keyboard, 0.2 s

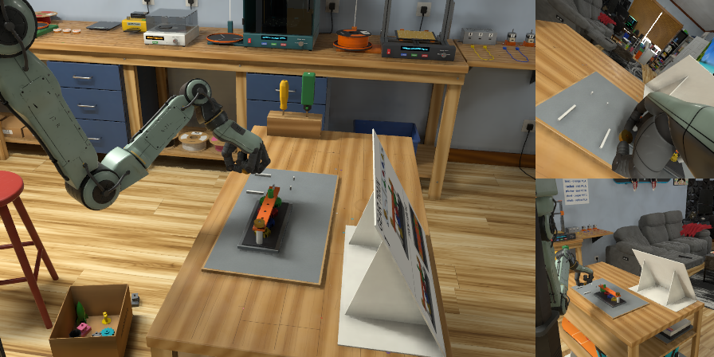R -50 660 1273, 3 100 0, 98 -3 -22, 9, tips 23 36 128, 24 74 130, 8 54 76, -13 52 67. Base. Camera 740, 1 47 88, 100 -1 0

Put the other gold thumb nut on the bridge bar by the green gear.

> d11 r12 s9 q3 x9
